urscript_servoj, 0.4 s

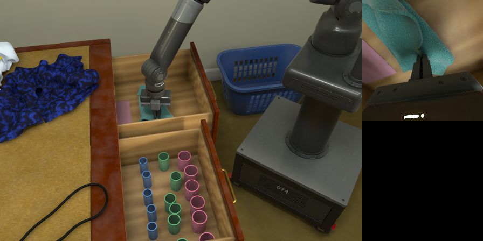R joints -31 71 22 79 -37 36 -52, 510 462 22, 1 0 -100, -85 -53 -1, 4. Camera -87 1171 977, 39 -57 -73, -83 -56 0
servoj([-0.5423, 1.2435, 0.3814, 1.3873, -0.6457, 0.6301, -0.9138])
rq_move(246)

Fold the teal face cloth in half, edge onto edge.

servoj([-0.4874, 1.1110, 0.4433, 1.4991, -0.6657, 0.6753, -1.0434])
rq_move(255)
